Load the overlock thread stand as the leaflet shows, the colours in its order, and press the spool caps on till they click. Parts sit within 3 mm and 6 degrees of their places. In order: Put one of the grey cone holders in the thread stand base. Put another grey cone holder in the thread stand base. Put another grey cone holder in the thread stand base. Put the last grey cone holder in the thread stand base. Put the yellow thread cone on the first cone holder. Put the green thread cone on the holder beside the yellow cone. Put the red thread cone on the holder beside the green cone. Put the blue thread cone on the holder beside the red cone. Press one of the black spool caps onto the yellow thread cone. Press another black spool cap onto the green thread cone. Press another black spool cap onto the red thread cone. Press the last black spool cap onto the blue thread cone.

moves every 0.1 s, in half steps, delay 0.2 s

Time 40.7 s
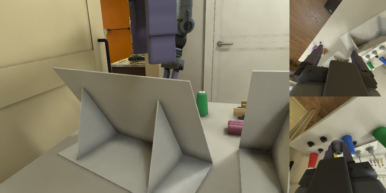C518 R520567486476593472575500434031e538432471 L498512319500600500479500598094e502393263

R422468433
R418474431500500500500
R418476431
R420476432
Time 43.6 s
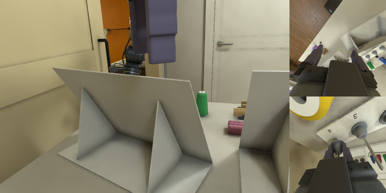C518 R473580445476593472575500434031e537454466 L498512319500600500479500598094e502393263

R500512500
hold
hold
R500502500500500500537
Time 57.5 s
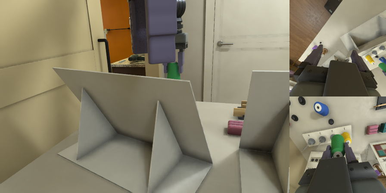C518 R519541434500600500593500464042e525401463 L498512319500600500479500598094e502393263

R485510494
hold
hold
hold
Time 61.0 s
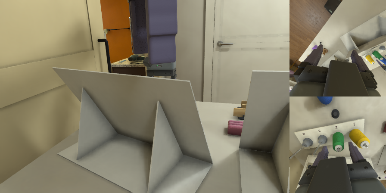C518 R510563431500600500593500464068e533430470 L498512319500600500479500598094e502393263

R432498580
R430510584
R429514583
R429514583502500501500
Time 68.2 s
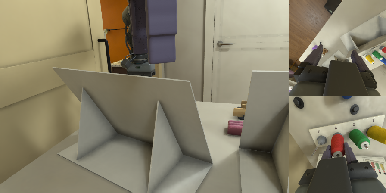C518 R491565438500600500593500464042e529438468 L498512319500600500479500598094e502393263

R500522500
R500514500
hold
R499500502
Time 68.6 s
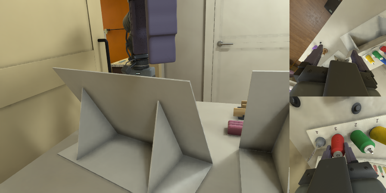C518 R491570438500600500593500464042e528442467 L498512319500600500479500598094e502393263

hold
R500500500500500500526
hold
hold
hold
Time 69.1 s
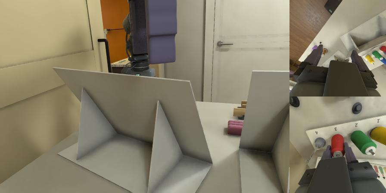C518 R491571438500600500593500464042e527442466 L498512319500600500479500598094e502393263

hold
hold
hold
R500488500
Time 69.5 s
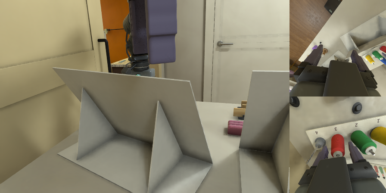C518 R491571438500600500593500464068e527442466 L498512319500600500479500598094e502393263

R500472500
R507450509
R519432521
R540444545
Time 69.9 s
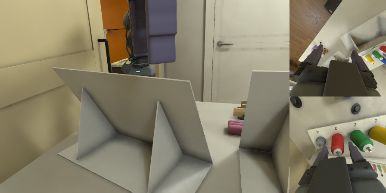C518 R491568438500600500593500464068e528440467 L498512319500600500479500598094e502393263

R560478564
R572502576
R573508580
R570510577
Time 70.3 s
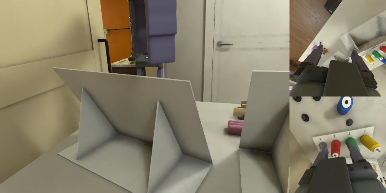C518 R502558449500600501593500464068e536427471 L498512319500600500479500598094e502393263

R566510571
R552508557e514486502
R535506541e514492502
R517504522
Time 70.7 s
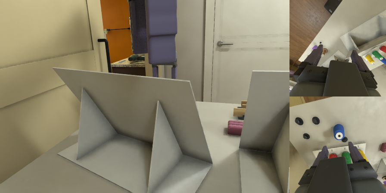C518 R517560466500600500593500464068e541420471 L498512319500600500479500598094e502393263

R508502508
hold
hold
R498516499
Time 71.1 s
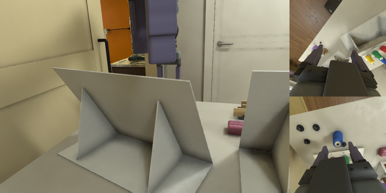C518 R520561470500600500593500464068e543419472 L498512319500600500479500598094e503393263

R498534499
R501552498
R503560499
R501552498
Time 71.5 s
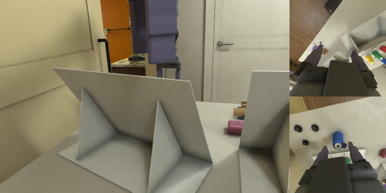C518 R520566470500600500593500464068e541422472 L498512319500600500479500598094e503393263

R500534500
R499516502
hold
hold
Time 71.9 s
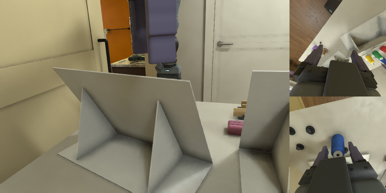C518 R520575470500600500593500464068e537432471 L498512319500600500479500598094e503393263

hold
R500500500500500500460
R500500500500500500460
R500500500500500500460
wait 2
R500500500500500500460
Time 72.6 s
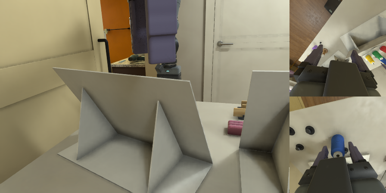C518 R520576470500600500593500464068e537432471 L498512319500600500479500598094e503393263

R500500500500500500460
R500500500500500500490
R498492499500500500490
R496478498500500500490
R485462494
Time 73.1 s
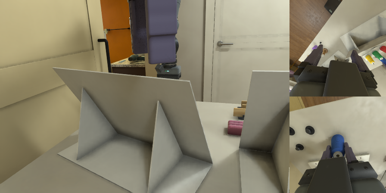C518 R520576470500600500593500464043e537432471 L498512319500600500479500598094e503393263

R468448482
R448442474
R433444468
R429446464
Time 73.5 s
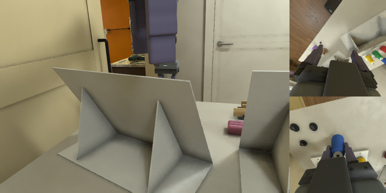C518 R517568468500600500593501464043e539426471 L498512319500600500479500598094e503393263

R427446461
R427446463
R427448463
R425448462
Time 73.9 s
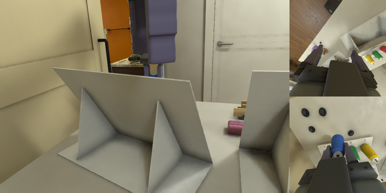C518 R501556460500600500593501464043e540422471 L498512319500600500479500598094e503393263

R425448462
R429452464
R432458465
R445476471
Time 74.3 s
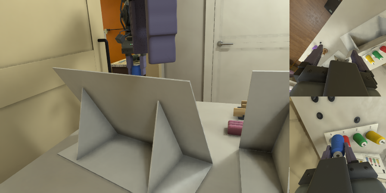C518 R487546453500600500593500464043e537425471 L498512319500600500479500598094e503393263

R465502481
R484514491
hold
hold
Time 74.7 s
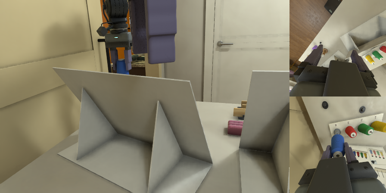C518 R473539446500600500593500464043e531430469 L498512319500600500479500598094e503393263

hold
hold
R500510500
R500522500
R500542500
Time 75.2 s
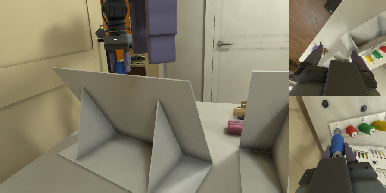C518 R473540445500600500593500464043e530431469 L498512319500600500479500598094e503393263

R500562500
R500572500
R500574500e476534486
R500562500500500500500
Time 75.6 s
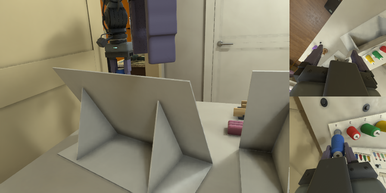C518 R473549445500600500593500464043e528436468 L498512319500600500479500598094e503393263

R498544499
R502534501
R502526501
R500524500
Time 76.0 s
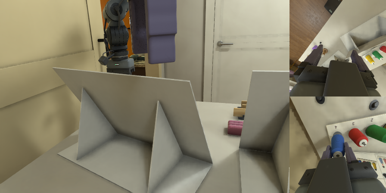C518 R473563445500600500593500464043e523443465 L498512319500600500479500598094e502393263

R499524502
R500522500
R500518500
R500512500
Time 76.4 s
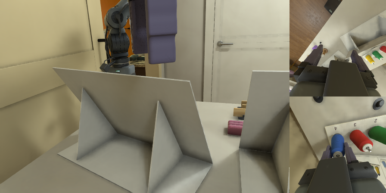C518 R473569445500600500593500464043e522446463 L498512319500600500479500598094e502393263

hold
hold
R500500500500500500520
hold
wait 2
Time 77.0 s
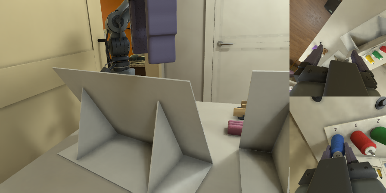C518 R473572445500600500593500464043e521448462 L498512319500600500479500598094e502393263

hold
hold
R500492500
R500476500
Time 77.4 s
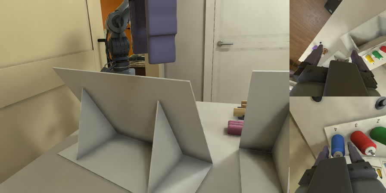C518 R473572445500600500593500464063e521448462 L498512319500600500479500598094e502393263

R500448500500504500500
R504422502500508500500
R510420502500518500500
R518440503500528500500
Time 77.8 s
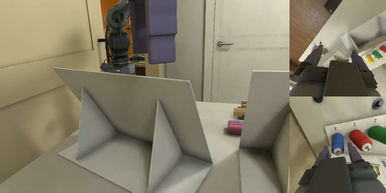C518 R473566445500600500593500463063e523444464 L498512319500600500479500598094e502393263

R521466502498536499500
R523486503499538497500
R523498503501538498500
R523502503500538500500
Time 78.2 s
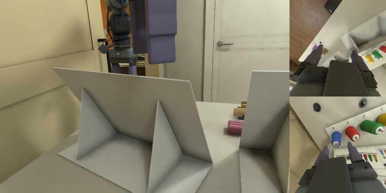C518 R476552446500600500584500445063e528435468 L498512319500600500479500598094e502393263

R524502506500538500500
R523500503500536500500
R523500503500536500500
R522502505500538500500
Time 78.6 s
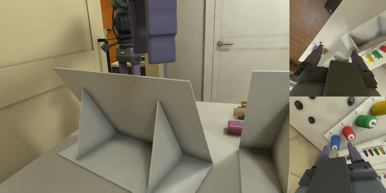C518 R480552447500600500567500426063e531432469 L498512319500600500479500598094e502393263

R522502505500538500500
R523500503500536500500
R523500503500536500500
R523502503500538500500
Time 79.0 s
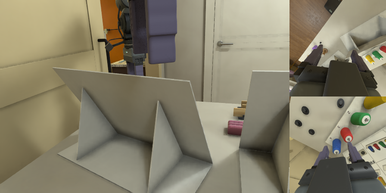C518 R486552448500600500540500408063e533430470 L498512319500600500479500598094e502393263

R523502503500538500500
R522500505500536500500
R522500505500536500500
R523500503500538500500
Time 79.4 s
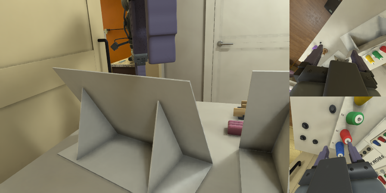C518 R491553448500600500512500401063e535427470 L498512319500600500479500598094e502393263

R523502503500538500500
R522502505500536500500
R523500503500536500500
R523500503500538500500
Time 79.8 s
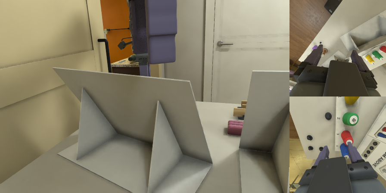C518 R496553449500600500483500401063e537425471 L498512319500600500479500598094e502393263

R522500505500538500500
R522500505500536500500
R523502503500536500500
R523502503500538500500
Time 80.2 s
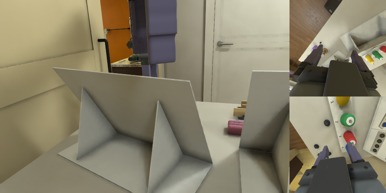C518 R501553450500600500456500410063e539422471 L498512319500600500479500598094e502393263

R523500503500538500500
R523500503500536500500e516496502
R523502503500536500500e516496502
R520500504500538500500e506490500
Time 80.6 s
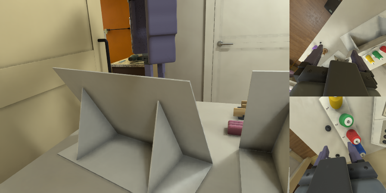C518 R505553451500600500434500424063e540420471 L498512319500600500479500598094e502393263

R522500505500538500500e504490500
R523502503500536500500
R523502503500536500500
R522500505500538500500
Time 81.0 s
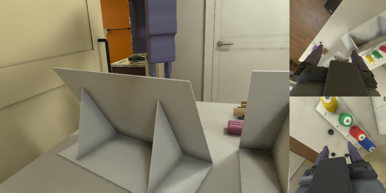C518 R511553452500600500414500449063e543418472 L498511319500600500479500598094e502393263

R522502505500538500500
R523504503500536500500
R523524503500534500500
R520556504500534500500
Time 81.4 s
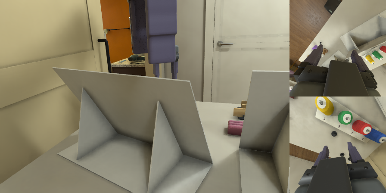C518 R516553452500600500403500476063e544417472 L498512319500600500479500598094e502393263

R515580500500526500500
R507592499500512500500
R503582499500504500500
R502558501
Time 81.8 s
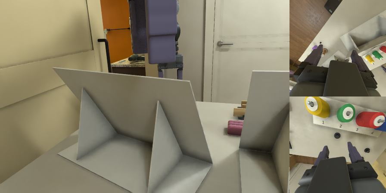C518 R520564453500600500400500500063e540424471 L498512319500600500479500598094e502393263

R501534503
hold
hold
hold
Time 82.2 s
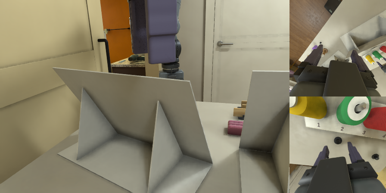C518 R520578453500600500400500502063e535436470 L498512319500600500479500598094e502393263

hold
R498512499500500500483
R500526500
R501538498
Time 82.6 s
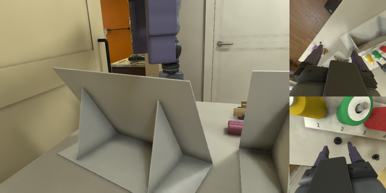C518 R520578453500600500400500502063e535436470 L498512319500600500479500598094e502393263

R500544500
R500538500
R499526502
R499512502
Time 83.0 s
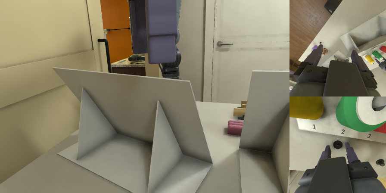C518 R520587453500600500400500502046e532443468 L498512319500600500479500598094e502393263

hold
R500500500
hold
R500500500500500500460
R500500500500500500460
R500500500500500500460
hold
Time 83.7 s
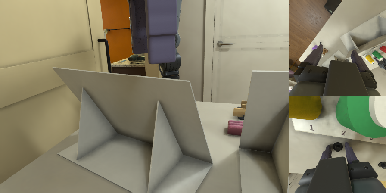C518 R520590453500600500400500502046e531446467 L498512319500600500479500598094e502393263

R500500500500500500461
hold
hold
hold
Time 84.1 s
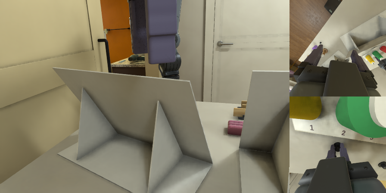C518 R520590453500600500400500502017e531446467 L498512319500600500479500598094e502393263

R500498500
R500482500
R498462499
R500436494500502500500
R504416484500506500500
R509408469500510500500
